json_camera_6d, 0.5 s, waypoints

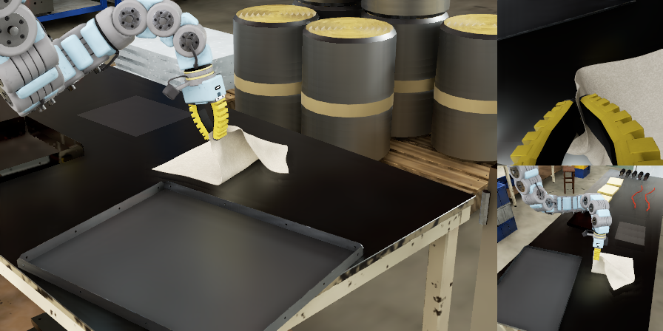R -72 -63 1655, 23 93 29, -80 1 60, 1. Camera 729, -2 -91 -41
{"arm": {"position": [-0.072, -0.063, 1.655], "rotation": [-0.557, 0.370, -0.744, -0.797, 0.013, 0.604], "gripper": 0.001}}

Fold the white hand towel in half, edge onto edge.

{"arm": {"position": [-0.142, -0.073, 1.692], "rotation": [-0.530, 0.362, -0.767, -0.751, 0.220, 0.623], "gripper": 0.001}}
